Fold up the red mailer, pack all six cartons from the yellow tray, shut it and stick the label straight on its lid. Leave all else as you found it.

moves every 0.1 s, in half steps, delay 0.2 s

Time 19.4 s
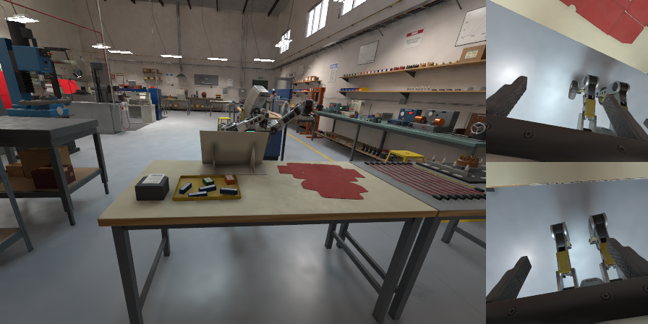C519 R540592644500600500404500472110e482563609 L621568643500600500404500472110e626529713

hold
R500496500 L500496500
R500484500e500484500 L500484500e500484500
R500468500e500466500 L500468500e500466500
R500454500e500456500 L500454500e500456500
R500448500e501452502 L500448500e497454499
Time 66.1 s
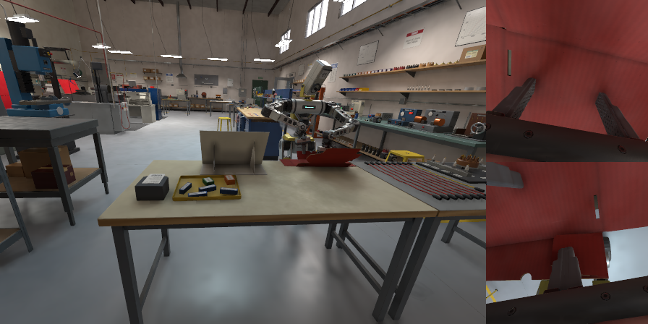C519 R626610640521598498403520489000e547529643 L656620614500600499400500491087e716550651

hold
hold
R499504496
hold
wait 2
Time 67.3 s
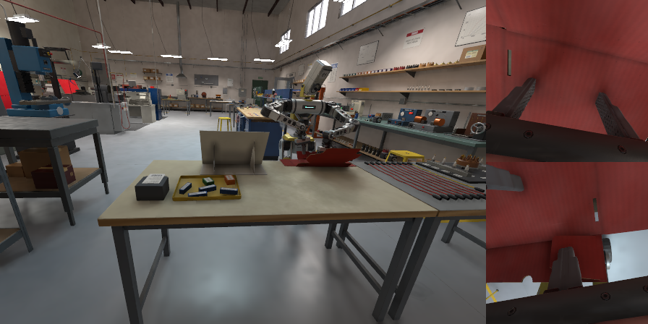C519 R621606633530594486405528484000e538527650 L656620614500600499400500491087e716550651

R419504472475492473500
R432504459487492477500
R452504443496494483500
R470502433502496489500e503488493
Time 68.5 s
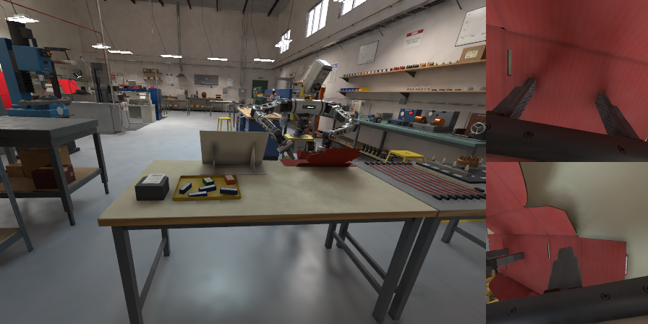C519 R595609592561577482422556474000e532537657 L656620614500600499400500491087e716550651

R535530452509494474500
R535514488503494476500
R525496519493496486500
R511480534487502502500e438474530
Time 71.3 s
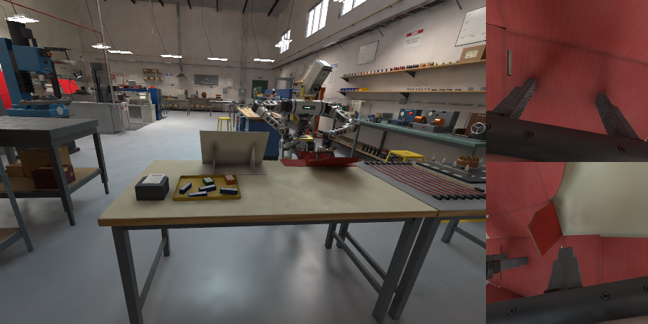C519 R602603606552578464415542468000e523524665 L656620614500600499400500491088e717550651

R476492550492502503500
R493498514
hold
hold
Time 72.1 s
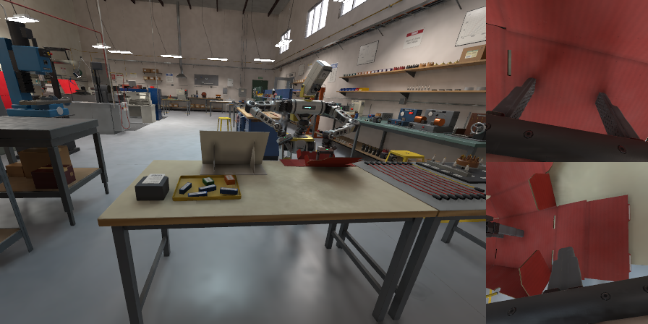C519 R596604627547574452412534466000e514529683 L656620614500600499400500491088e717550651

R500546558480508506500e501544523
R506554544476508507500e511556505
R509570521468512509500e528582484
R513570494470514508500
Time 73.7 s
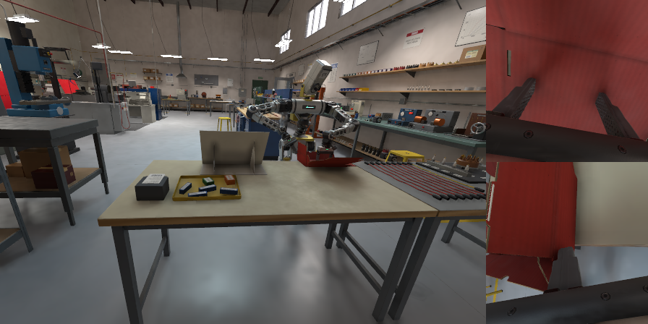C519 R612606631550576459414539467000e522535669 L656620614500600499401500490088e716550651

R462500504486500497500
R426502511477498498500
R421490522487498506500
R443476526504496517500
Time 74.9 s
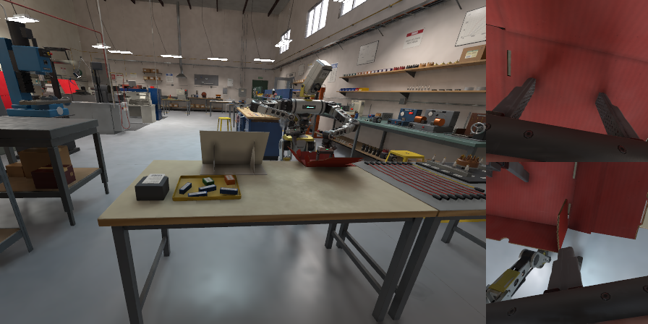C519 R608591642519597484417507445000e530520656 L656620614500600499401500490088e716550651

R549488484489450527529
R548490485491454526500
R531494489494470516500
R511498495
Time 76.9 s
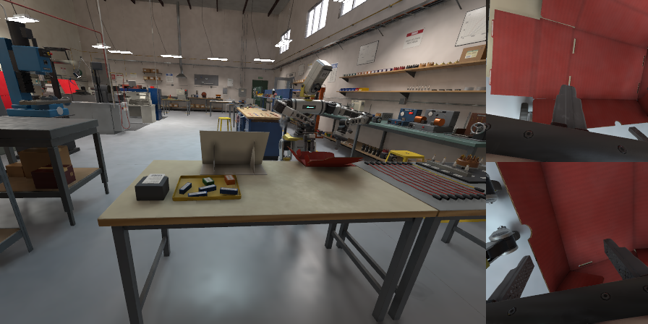C519 R633608638502598480513479403102e568526635 L688597637470588464405468500000e765536698

R498556501e511532502 L526558564483506514500
R499532498500500500479 L524556561484506516500
R502514492502500499500 L514534539
R502512492510500501500 L503512512497502502500
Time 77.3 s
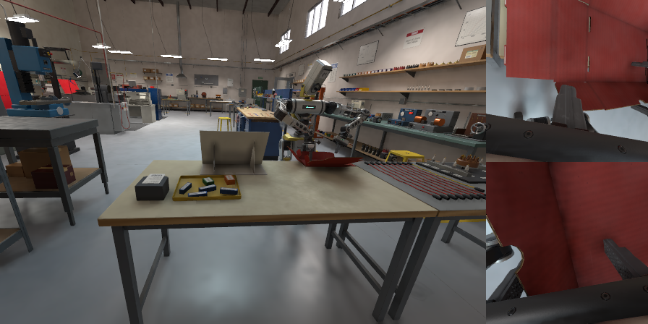C519 R633622637503598479512478403101e570533635 L694609651458579455410458510000e769531714

R500510493518500502500
R499508496525500505503
R497506499531500506500
R497506499531500503500
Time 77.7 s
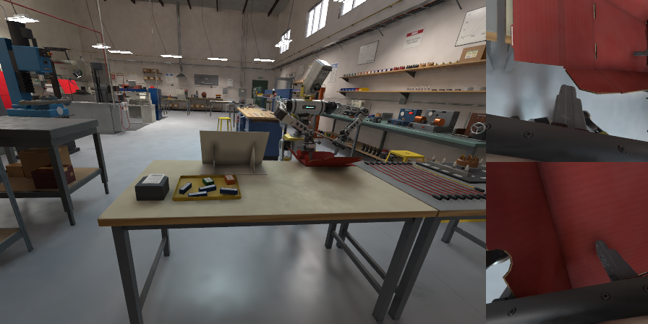C519 R634621636502599483512483402080e570532635 L696612655456576453411456513000e769531715

R497508499523500502500
hold
hold
hold
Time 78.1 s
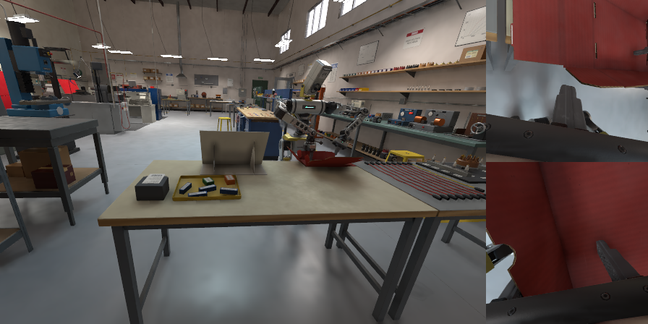C519 R634620636501600497513497401083e570531635 L695612654456576453411456513000e769531715

hold
L472504495
L448504487
L457494471
L477480458
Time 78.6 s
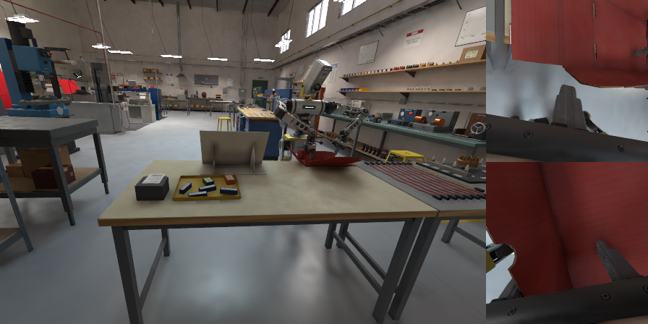C519 R634620636501600497513497401083e570531635 L691613654456576453411456513000e768536712

L484474448504500499500
L480472446508498497500e493506450
L469474451510496493500
L459478457513496491500
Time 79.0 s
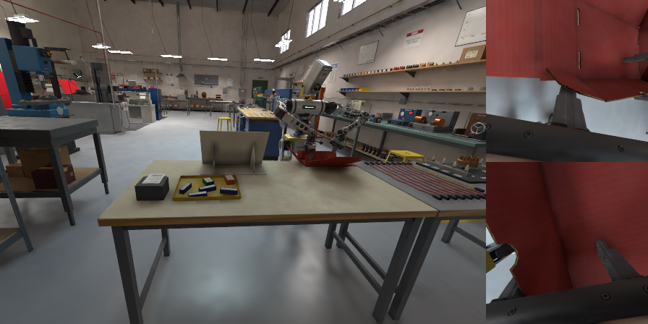C519 R634620636501600497513497401083e570531635 L685608643457578455410457511000e766539703

L450488468519494489500
L442494478526492485500
L439504495532494483500
L440510507537494483500
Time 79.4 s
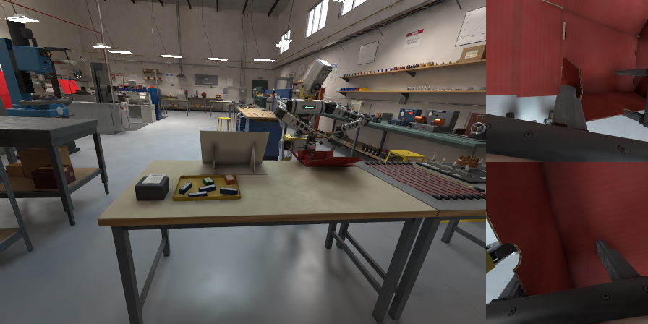C519 R634620636501600497513497401083e570531635 L676605637465586463407463502000e758545684

L446520524539496483500
L454526536537498487500
L473520525522498493500
hold
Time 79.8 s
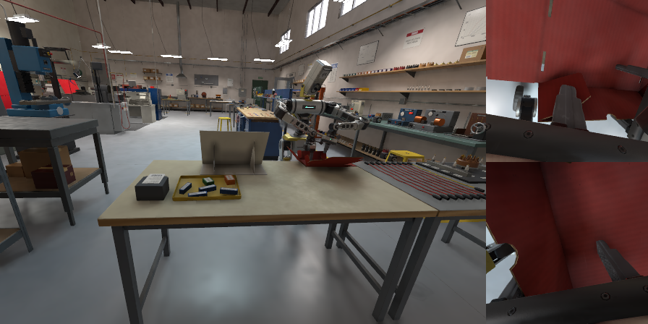C519 R634620636501600497513497401083e570531635 L662608642479597491403478490000e743550667

hold
hold
hold
L506502501499502503500
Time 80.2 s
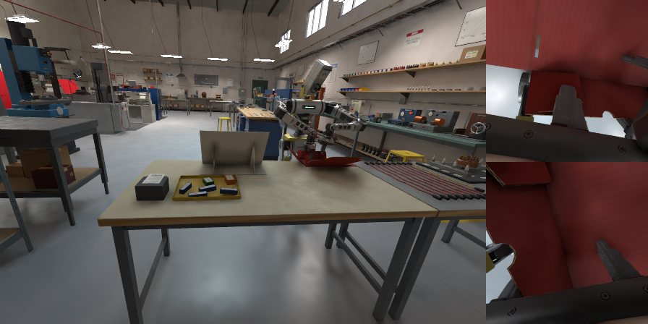C519 R634620636501600497513497401084e570531635 L661608642480598493403480489000e741550666

L533490481481502511500e547482538
R497514499 L564476459457504519500e581468578
L584482475451506521500
L587496500457508522500
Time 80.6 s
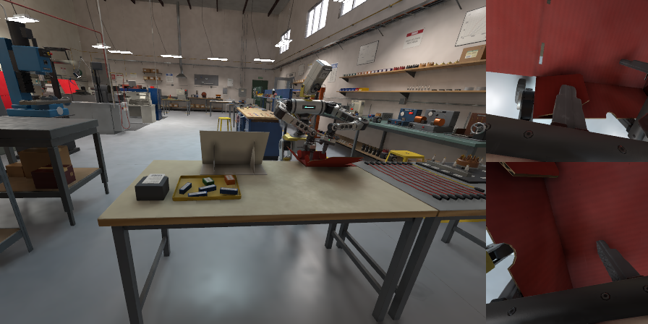C519 R634620636501600497513497401083e570531635 L671605637471592474405469496000e751547674

L581504492471508522500
L574504467485508520500
L564504441495508518500
L557502423501506516500
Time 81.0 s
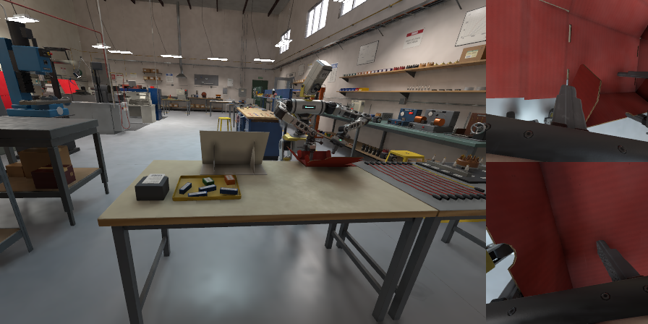C519 R634620636501600497513497401083e570531635 L686605635457581460411456508000e765538697

L553500417506506516500
L550500416506506516500
L543510413506504513500
L534524410509502506500
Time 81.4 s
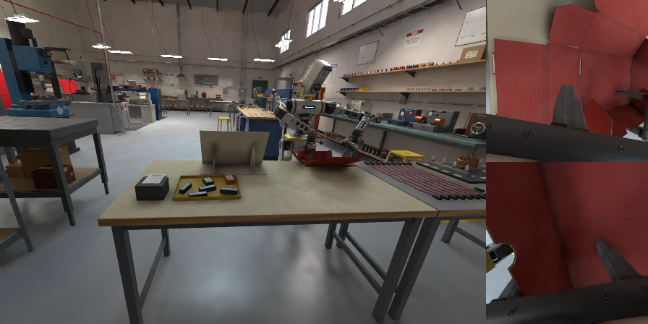C519 R634620635501600497513497401083e570531635 L698605617446576464417445510000e764537693

L524534407513502501500e455530422
L517540407512500499500e444528417
L498538422508502509500
L478534442504504521500
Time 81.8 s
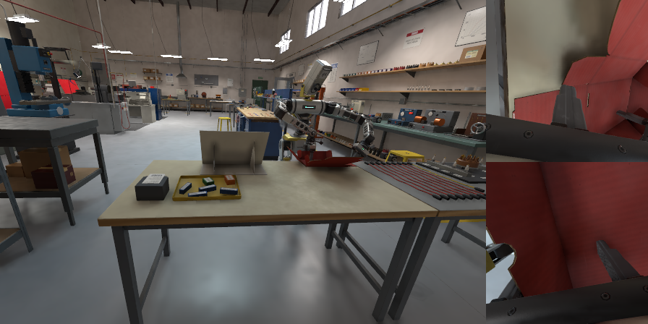C519 R634620635501600497513497401083e570531635 L703613595442576472420441507000e754544678

L468520478496504522500
L469500511490504514500
L462482533488502496500
L455474547488498479500
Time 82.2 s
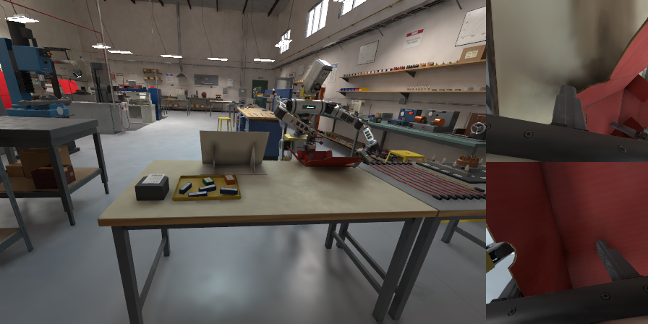C519 R633620635500600497512497401083e570531635 L700614591433567469427433511000e747551673

L442474551493494471500
L431480548496494472500
L420488539499496477500
L426488523498494479500
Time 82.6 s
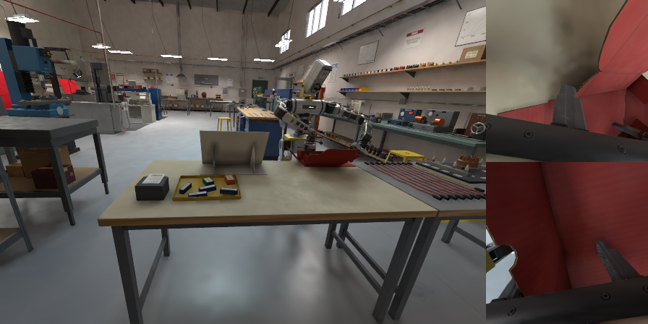C519 R633620635500600497512497401083e569531635 L693606599448576460415448511000e756540678

L436484509501492483500
L434494498506492484500
L437508485512494485500e445502436
L446522473518492483500e431502429
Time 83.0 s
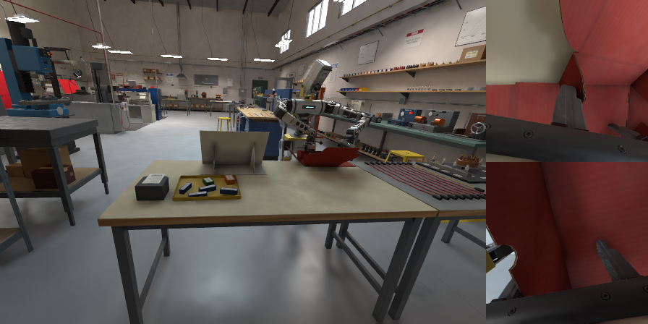C519 R633620635500600497512497401083e569531635 L677604602462583458408461506000e750538670

L459536465518492483500e430506439
L471544460513494487500e429514449
L486534471506498491500
hold
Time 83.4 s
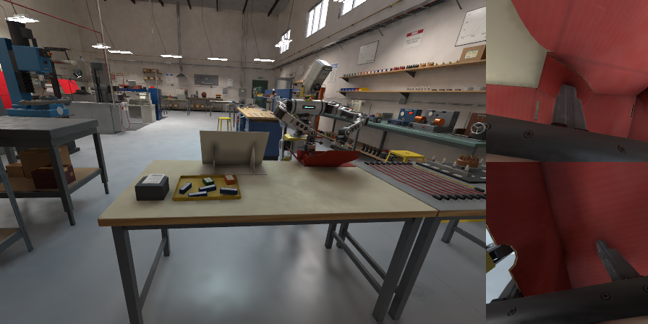C519 R633620635500600497512497401083e570531635 L668610595475591466404473497000e735540656

L517482518493504507500
L538454542485506517500
L564460541484508523500
L582484525486510522500
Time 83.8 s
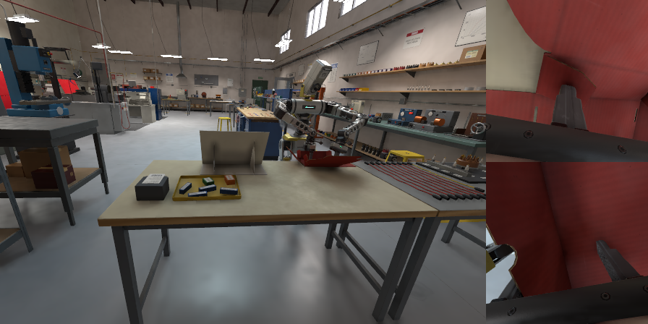C519 R633620635500600497512497401083e570531635 L671607598470588463405468501000e742539661

L588492520491510523500
L584488525497510524540
L562464531499510524540
L534438533501510523540
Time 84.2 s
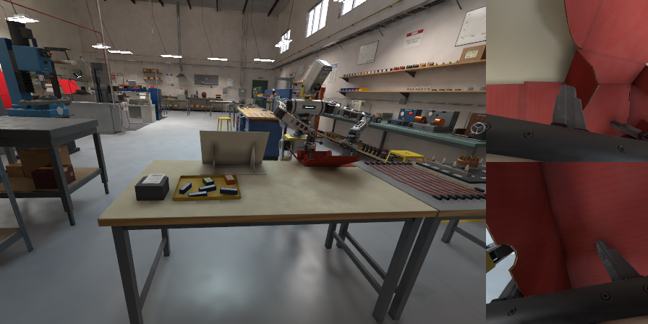C519 R633620635500600497512497401083e569531635 L691602605451577460414451510028e758537679

L513450523503508515532e519476533
L503480508e506488508
hold
hold
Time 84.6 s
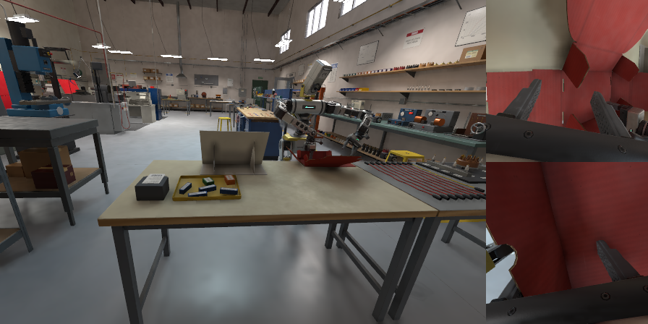C519 R633620635500600497512497401083e569531635 L694593609442573463419443514072e763533688

L496504493521484513500
L491506489538470525500
L489504488543466529500
L489502488545464528500
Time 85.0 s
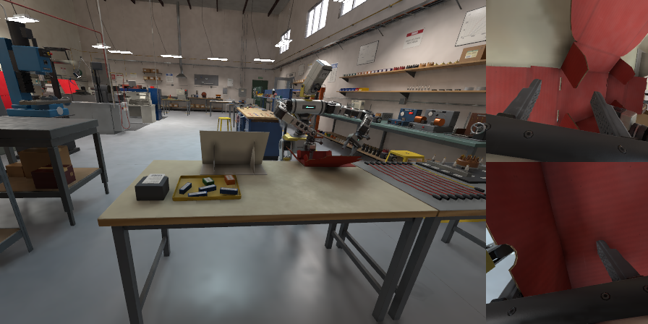C519 R633620635500600497512497401083e570531635 L693594608440573467424435496072e762534686

L489502488546464529500
L488504486544466530500
L488504486543466529500
L488502486543466529500e489502481
